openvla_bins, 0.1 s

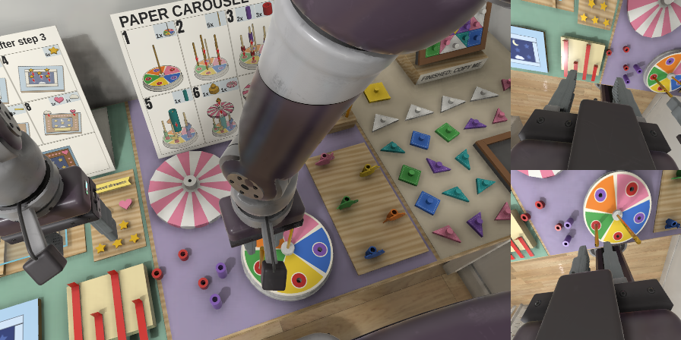R 8 102 523, 1 51 86, 95 -27 15, 26. L -228 88 470, 1 52 86, 95 -27 15, 60. Base. Camera 1469, 0 -52 -86

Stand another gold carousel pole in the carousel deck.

128 128 128 128 128 128 70 128 128 128 128 128 128 162 128 128 128
